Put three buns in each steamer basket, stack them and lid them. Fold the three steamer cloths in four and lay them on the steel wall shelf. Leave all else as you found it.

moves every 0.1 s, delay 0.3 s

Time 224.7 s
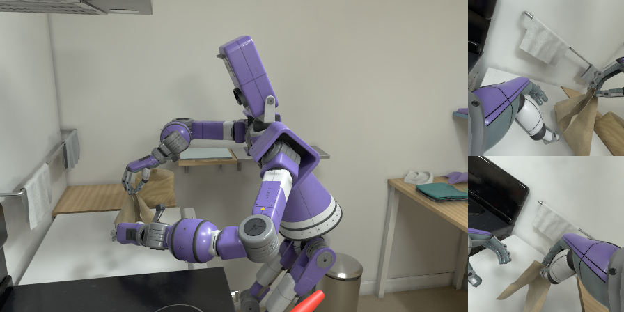C517 R416627563477596485407474475000t516543623i520557625m504556624r487551622e450593653 L421649535496543590600500504066t515494625i521413626m504413625r488412622e518619470

R499492504490501497500 L502475486491501500500
R499492504491501497500 L502475486490501501500m500499500r500499500
R499492504490500497500 L503475487490501501500e503479494
R499492505490500497500 L503475487491501500500i500499500
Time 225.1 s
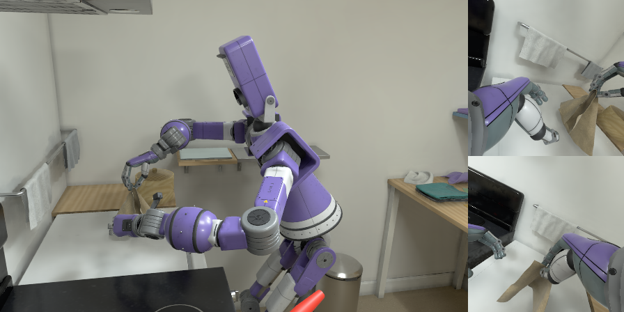C517 R416624564481595474405475479000t516543623i520557625m504556624r487551622e451595657 L422641529498553585600500502067t515494625i521412626m504412625r488412622e519613467

R499492505490501497500 L504475487491501500500
R499493504490501497500e505501512 L504478486491501500500t500501500
R499493504490501497500e506501512 L503481488492501500500
R499493505490501497500 L502484490494501500500r500499500
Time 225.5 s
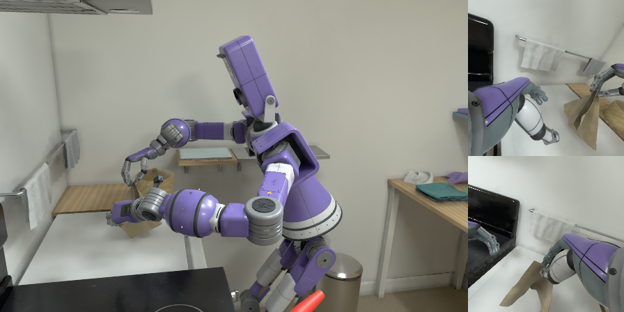C517 R415621565486591461404477483000t516542623i520557625m504556624r487551622e453597663 L423631523499564577600500501068t515495625i521412626m504411625r488411622e520604465

R499492505490501497500 L500486492495500500500
R499494504490500497500 L500492495496500500500
R499493504490500497500 L500495497
R499492504490501497500 L500498499
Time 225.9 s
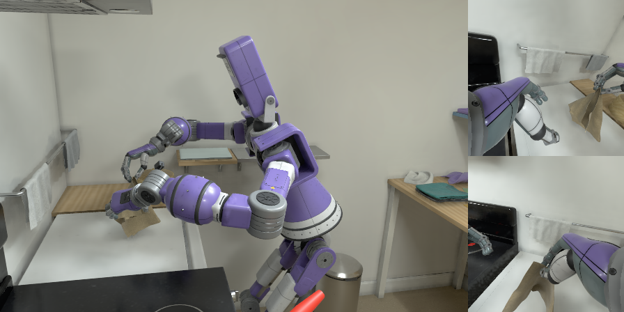C517 R415617566489585449403480487000t516542623i520557625m504556624r487551622e455598668 L425623518500572569600500500069t515495625i521411626m504411625r488411622e520600464

R499492504490501497500
R500492503490500497500
R499493504490501497500
R499493504491501497500
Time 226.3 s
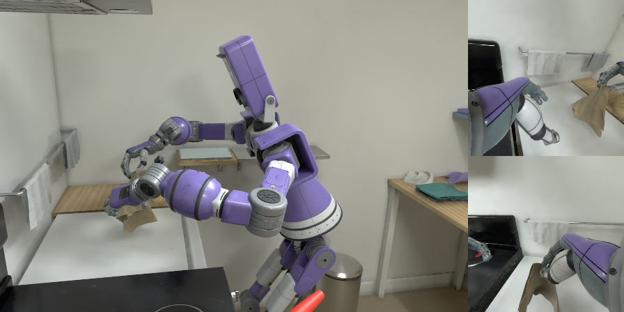C517 R415614568493578437402483491000t516542623i520557625m504556624r487551622e458600672 L425620516500575567600500500069t515495625i521411626m504411625r487410622e520599464

R499493504490501497500
R499492504490500497500
R500494503491500497500
R500494503493501497500
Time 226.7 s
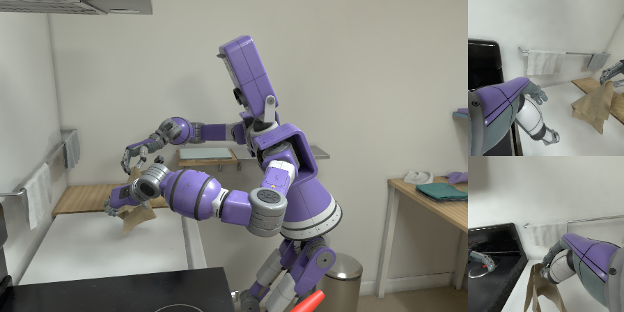C517 R415611569495569428401487494000t516542623i520557625m504556624r487551622e460602676 L425620516500574567600500500069t515495625i521411626m504411625r487410622e520599464

R500496503495501498500
R500497502496500499500
hold
R500500500
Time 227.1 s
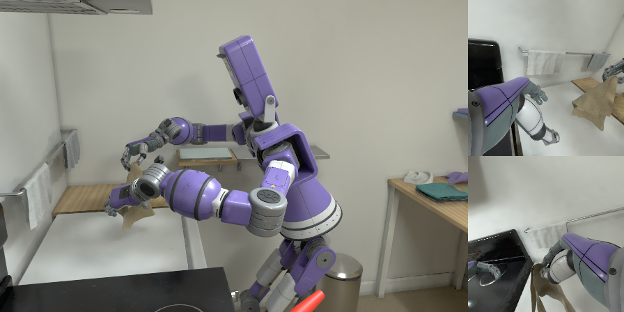C517 R414608570498559420401491496000t516542623i520557625m504556624r487551622e462604678 L425620516500574567600500500069t515495625i521411626m504411625r487410622e520599464

hold
hold
hold
hold
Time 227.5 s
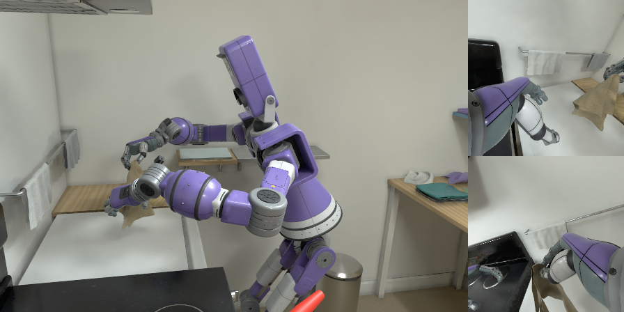C517 R414607570499557418400492496000t516542623i520557625m504556624r487551622e463605679 L425620516500574567600500500069t515495625i521411626m504411625r487410622e520599464

hold
hold
hold
hold
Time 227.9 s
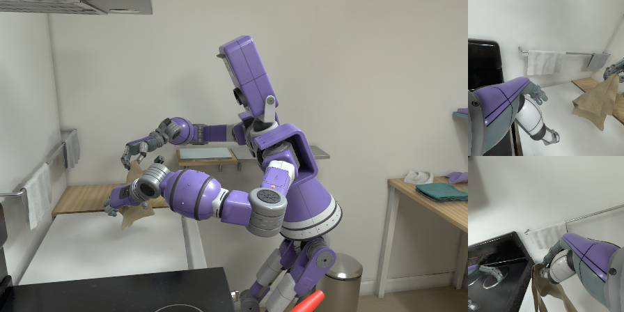C517 R414607570499557418400492496000t516542623i520557625m504556624r487551622e463605679 L425620516500574567600500500069t515495625i521411626m504411625r487410622e520599464

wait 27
R500500502501500500500
R500500504503500501500
R500500507506500501500
R501500510507500501500e502488505
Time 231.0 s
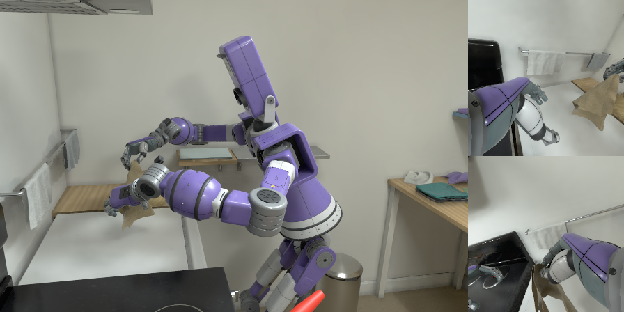C517 R414607570499557418400492496000t516542623i520557625m504556624r487551622e463605679 L425620516500574567600500500069t515495625i521411626m504411625r487410622e520599464

R501500512509500502500
R501500514511499502500
R501501515512499502500
R500500516512499502500
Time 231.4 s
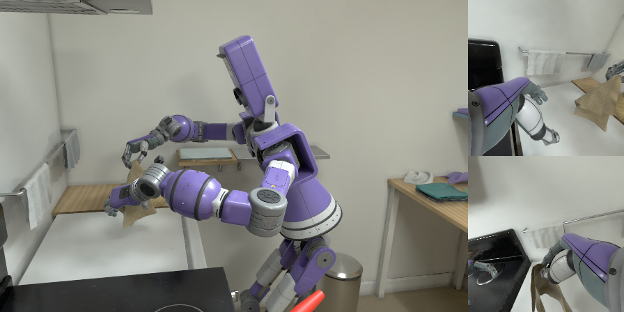C517 R414607574497563423401490495000t516542623i520557625m504556624r487551622e464602681 L425620516500574567600500500069t515495625i521411626m504411625r487410622e520599464

R501501515512499502500
R501501515512500502500
R501501515512500502500
R500500515512499502500
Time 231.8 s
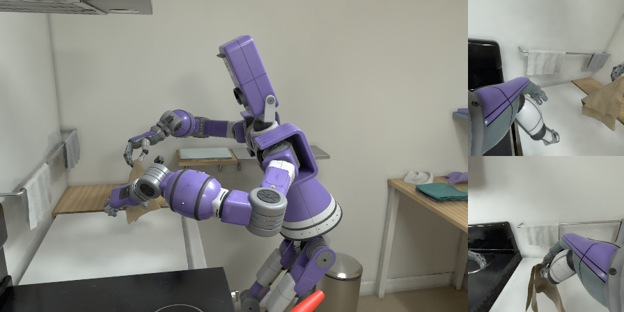C517 R414608580496575434401487492000t516542623i520557625m504556624r487551622e465597683 L425621516500574567600500500069t515495625i521411626m504411625r487410622e520599464

R500501513512499502500 L499503501501500500500
R500504509512500502500 L498506501502500500500m500499500
R500506505512500503500 L497510501504499500500
R499507503512499503500 L496512501505499500500t500501500i500499500r500499500
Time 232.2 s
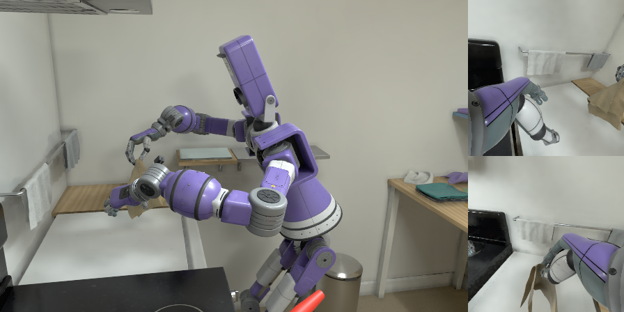C517 R414608587493585448402485489000t516542623i520557625m504556624r487551622e465594684 L425620516500574567600500500069t515495625i521411626m504411625r487410622e520599464

R499510500511500503500 L496517502506499500500
R498513495510501503500e491496490 L496519502507499500500m500499500
R498514491509500503500 L495520502508498500500
R498513490508500503500 L495520502508498500500t500501500i500499500
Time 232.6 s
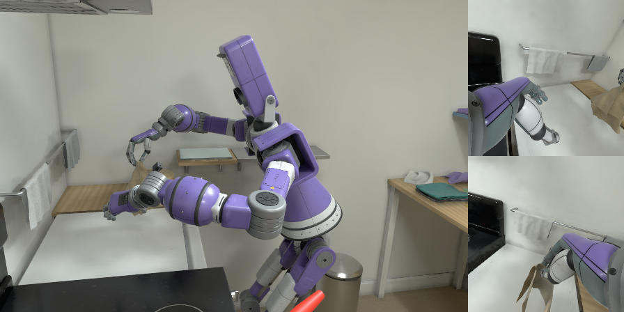C517 R414611590489592463402483486000t516542623i520557625m504556624r487551622e464592683 L423625517499570571600500501070t515496625i521411626m504411625r487410622e520601464

R498513489508500503500 L495521503508499500500
R498513489507501502500 L495522503508499500500m500499500r500499500
R497513488507501502500 L494522503508499500500
R497512487507500503500 L493520502508498500500t500501500i500499500
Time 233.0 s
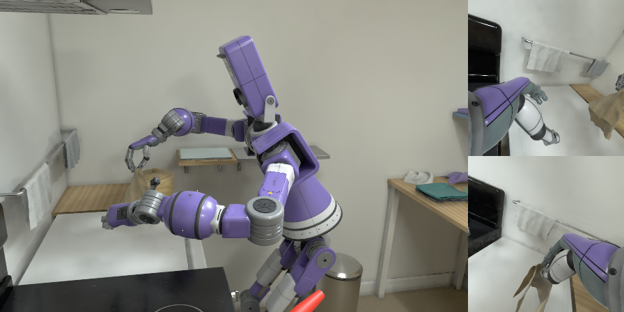C517 R413617587484595474403480484000t516542623i520557625m504556624r487551622e460591678 L421633518498562578600500503071t515496625i521410626m504410625r487409622e520605465

R498511486507500503500 L494521503508498500500
R498509487506500502500 L494520503508498500500m500499500r500499500e496514506
R498508486505500502500 L495519504507499500500
R497507485504500502500 L496515502505499500500
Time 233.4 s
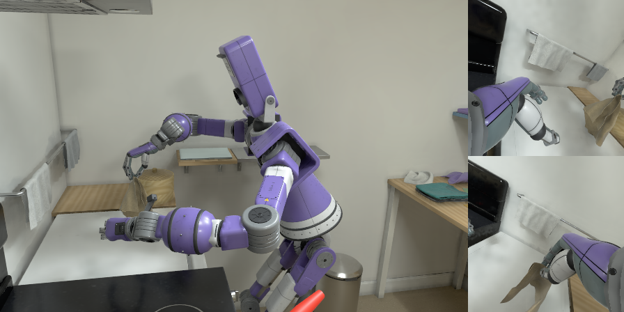C517 R412622582480597484404478483000t516542623i520557625m504556624r487551622e456592670 L419641519496552585600500505073t515497625i521409626m504409625r487409622e518612467

R497506484504500501500 L497511502504499500500
R497504484503500501500 L498508501503499500500
R497504484503500502500
R497505483503500502500e494497480
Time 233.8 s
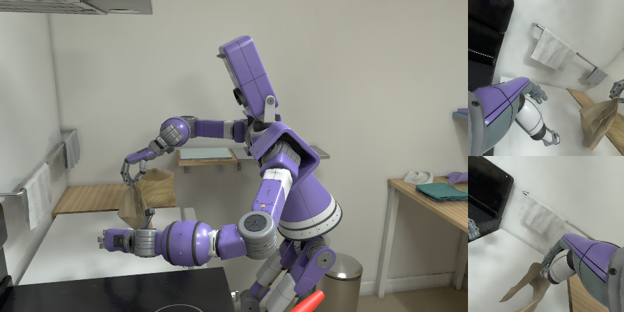C517 R411626577478597491405476481000t516542623i520557625m504556624r487551622e453593662 L417648521495545589600500506074t514497625i521409626m504408625r487408622e517618469

R497505483503500501500 L500500499500500500500
R496504484503500501500
R497505484504500501500 L500501500
R497503484503500502500
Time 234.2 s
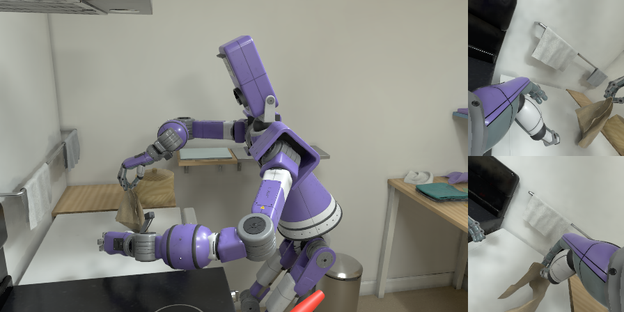C517 R410627570476597495405475480000t516542623i520557625m504556624r487551622e450592654 L416649521494543590600500507074t514497625i521409626m504408625r487408622e517620470

R498504483503500502500
R498505484503500501500
R498504486503500501500
R498503489502500501500
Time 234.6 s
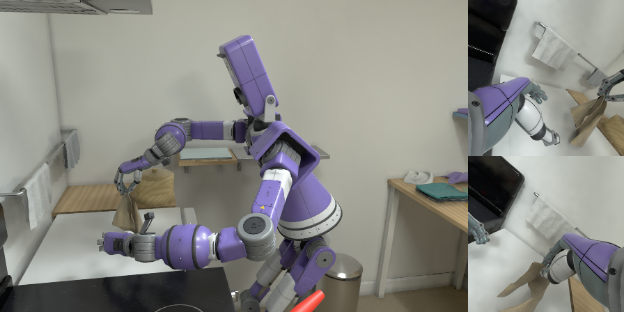C517 R409629564474597500406474479000t516542623i520557625m504556624r487551622e448592646 L416649521494543590600500507074t514497625i521409626m504408625r487408622e516620471

R499502491502500501500
R499502493
hold
hold
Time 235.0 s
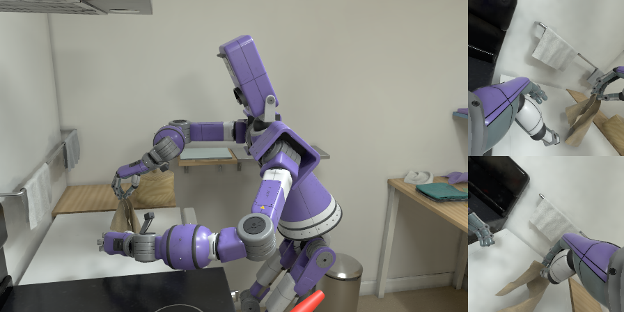C517 R408631558473596503406474478000t516542623i520557625m504556624r487551622e448592639 L416649521494543590600500507074t514497625i521409626m504408625r487408622e516620471

hold
hold
hold
hold
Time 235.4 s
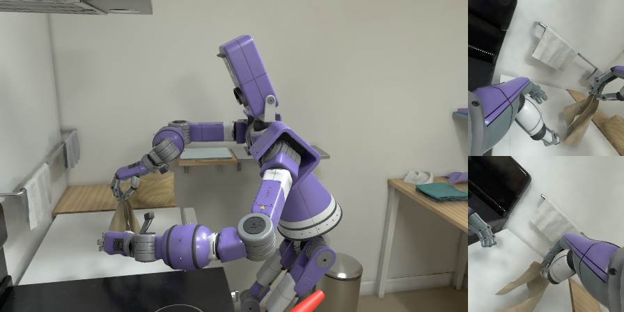C517 R408631557472596504406474478000t516542623i520557625m504556624r487551622e448593636 L416649521494543590600500507074t515497625i521409626m504408625r487408622e516620471

hold
hold
hold
hold
R499495504500500499500
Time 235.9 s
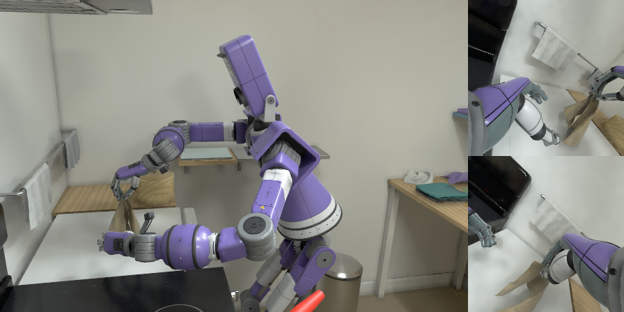C517 R408631557472596504406474478000t516542623i520557625m504556624r487551622e448593637 L416649521494543590600500507074t514497625i521409626m504408625r487408622e516620471

R497489510499500499500e500491510
R494483517498500498500
R492480522497500498500
R490476523496500497500
R491476523496500497500
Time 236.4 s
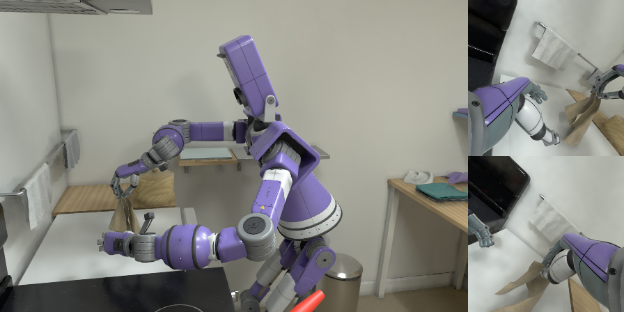C517 R407629558473596504406474478000t516542623i520557625m504556624r487551622e448591638 L416649521494543590600500507074t515497625i521409626m504408625r487408622e516620470

R490478524497500497500
R490480526497500497500
R490485528496500498500e508494526 L500500500499501501500
R489488531496501498500 L500500500498502502500i500499500
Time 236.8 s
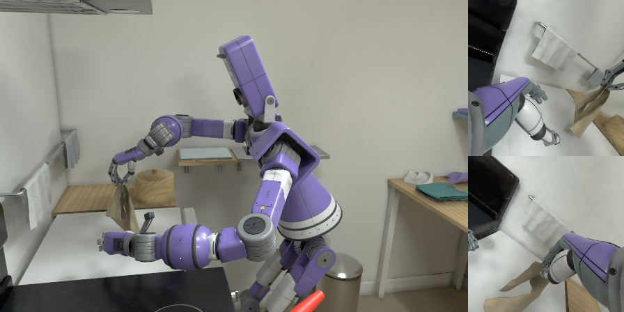C517 R404620567477597499405477479000t516542623i520557625m504556624r487551622e449588648 L416649521494543590600500507074t514497625i521409626m504408625r487408622e517620470

R488492533496500498500 L500499500497503503500i500500499
R487495533496500498500 L500499500496504504500i500501500m500501500r500501500
R487496533496500498500 L499498500495505506500t501496500
R488497534496500498500 L498498501494506507500t501500500
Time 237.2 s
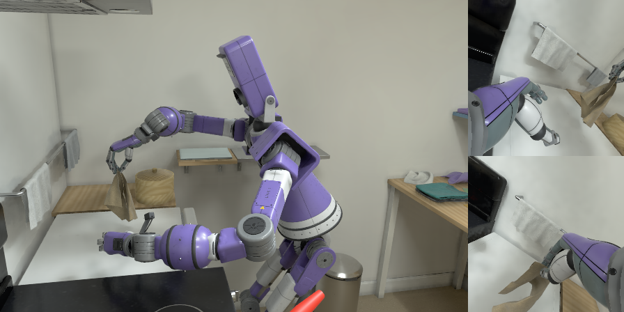C517 R399613578480598494404479480000t516542623i520557625m504556624r487551622e451585658 L416649521495544590600501505074t514497625i521408626m504408625r487408622e516620471

R488498532496500499500 L498498501493506507500t500498500i500503500m500501500
R488498532497500499500e512500521 L499498501493507507500t500501500i500501500r500501500
R490497527497500499500 L500498500493507507500
R492496524497500499500 L500498500493507507500
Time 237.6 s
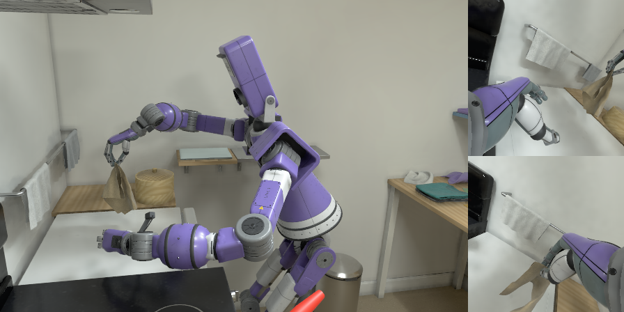C517 R394611591483598489404481481000t516542623i520557625m504556624r487551622e456587669 L416649521497550587600509498071t515496625i521409626m504409625r487408622e515621471

R494498518 L499498500493506507500m500501500
R496500512499500499500 L499499501494506506500t500501500i500499500m501500500r500501500
R498502504 L499499501494506507500t500496500i500501500m500501500
R500504497500500500500 L499498501493506507500t500499500m500501500r500501500
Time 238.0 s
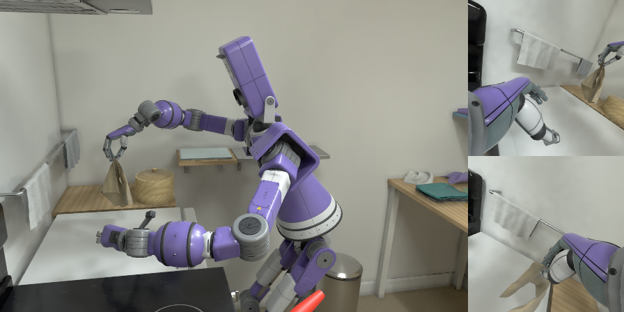C517 R389610603485598484403482482000t516542623i520557625m504556624r487551622e460588677 L416648521500559581597518487071t515496625i521410626m504410625r487409622e513621472

R502508492501500502500 L500498501493507507500t500497500
R502511489 L500498501493507507500t500501500m500501500r500501500
R502512488501499502500 L500499501493506507500t500498500
R502511488501499502500 L499499501493506507500t500493500i500503500m500502500r500501500
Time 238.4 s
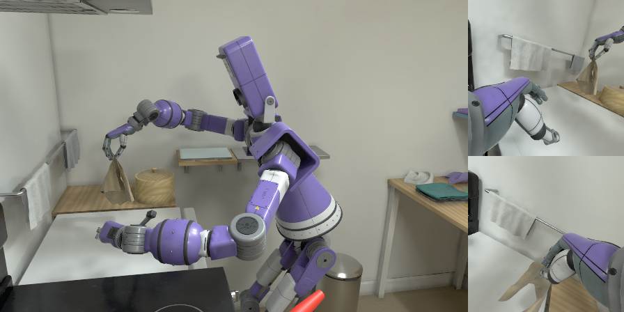C517 R388611605486598483403483482000t516542623i520557625m504556624r487551622e461588678 L416648521501566575594525477069t515494625i521411626m504410625r487410622e511621473

R503510489501499502500 L499499501493506507500t500499500i499500500m500501500
R503511488501499502500 L500499501493507507500t500496500i500503500m500503500r500501500
R502511487 L500498500493507507500t500504500i500500499m500501500
R501511488501500501500 L500498500494506506500t500502500i500501500r500501500e496494500
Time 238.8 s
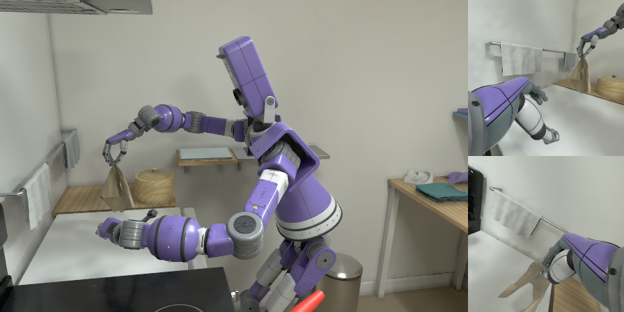C517 R389615601483597484404480481000t516542623i520557625m504556624r487551622e459591676 L416648521500574567588531465066t515492625i521412626m504411625r488411622e509620473

R501511488502500502500 L500498501494506506500t500503500
R502511488502499502500 L501499501493506507500t500501500r500501500
R502511488501499502500 L501499501493507507500
R502510488501499502500 L500498501493507507500t500499500m500501500r500501500
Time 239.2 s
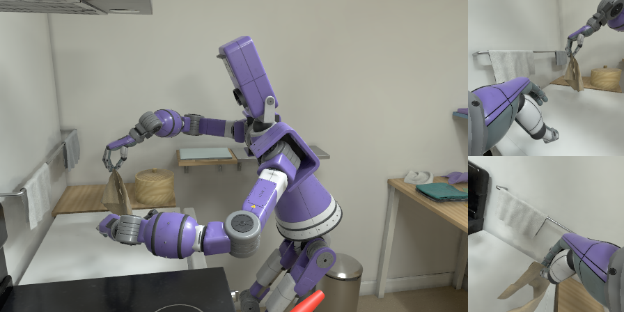C517 R390620596481597485404478480000t516542623i520557625m504556624r487551622e458593674 L415648521499580560581535454064t515492625i521413625m504413625r488412622e507619474

R502511487 L500499501493506507500t500497500i500501500
R502511488501500502500e496502492 L500499501494506507500t500499500r500501500
R502510488501499502500 L500499500493506507500t500498500m500501500
R502509488501499502500 L500498501493507507500t500494500i500504500m500503500r500501500
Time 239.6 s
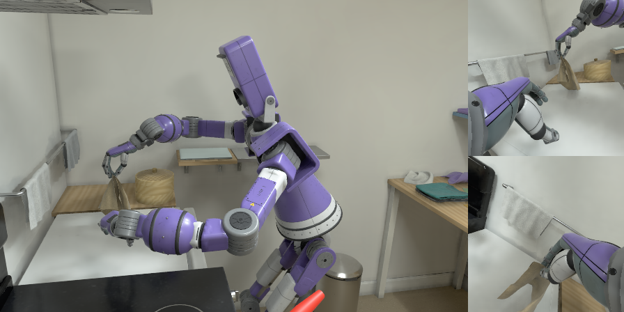C517 R391624591478597487405476479000t516542623i520557625m504556624r487551622e456595671 L415647521496586551573537442065t515493625i521413626m504413625r488413622e506618474

R502511489501500501500 L501499501493507507500t500500499i500500499m500501500
R503511488501500502500 L500498501493507507500t500495500i500503500m500502500r500501500
R503511488501499502500 L500499501493506507500t500503500i500499500m500499500
R502511489501499502500 L501499502494506507500r500501500
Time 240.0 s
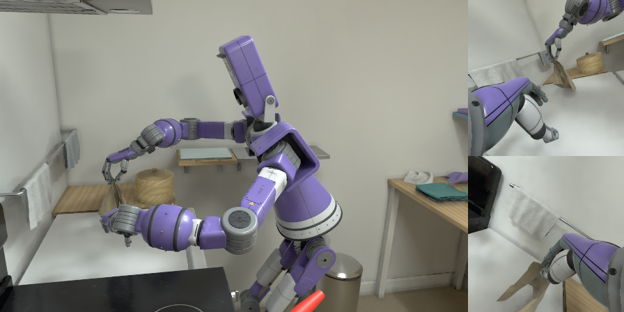C517 R391629586476596488406474477000t516542623i520557625m504556624r487551622e455596668 L415647521492590543564538433060t515490625i521415626m504415625r488413622e505617474

R502511489501499502500 L501499501495505506500m500499500
R502511488502499502500 L500499500495505505500
R504511487 L500499500496504503500
R505511488501500502500 L500500501497503502500
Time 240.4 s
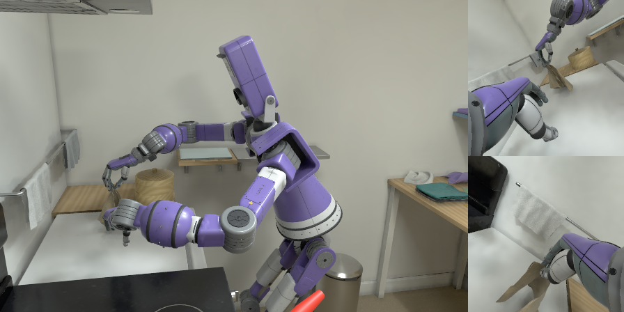C517 R393634581473596490407471476000t516542623i520557625m504556624r487551622e454600663 L415647521486593534552536423060t515490625i521416625m504415625r488414622e504617474

R507511490501499502500
R508511491500498502500
R509510492500498502500
R510510492499498503500e500505499
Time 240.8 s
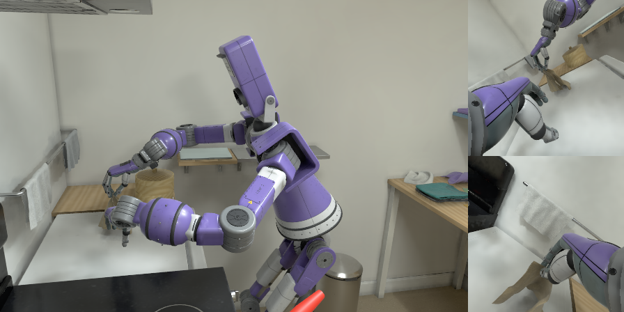C517 R394638577471595491408470475000t516542623i520557625m504556624r487551622e453602660 L415646521484594530547534418060t515491625i521416625m504415625r488415622e504616474

R511510492499498503500
R512510494499497502500
R513509494499497502500
R513509495499498502500
